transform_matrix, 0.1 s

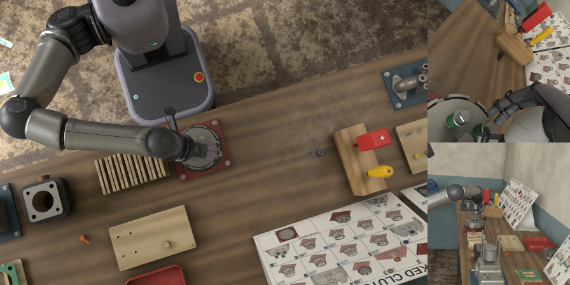R 454 72 116, 0 0 -100, 43 90 0, 20, tips 13 23 105, 20 57 106, 5 55 105, -8 34 55. Base. Camera 548 61 1122, -11 3 -99, 30 95 0
matrix: -0.903 0.429 0.000 0.454 0.429 0.903 0.001 0.072 0.001 0.001 -1.000 0.116; gripper: 0.020; thumb: 0.013 0.023 0.105; index: 0.020 0.057 0.106; middle: 0.005 0.055 0.105; ring: -0.008 0.034 0.055
base: 0.000 0.000 0.000

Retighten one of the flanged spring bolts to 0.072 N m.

matrix: -0.903 0.429 0.000 0.454 0.429 0.903 0.001 0.073 0.001 0.001 -1.000 0.126; gripper: 0.018; index: 0.020 0.055 0.106
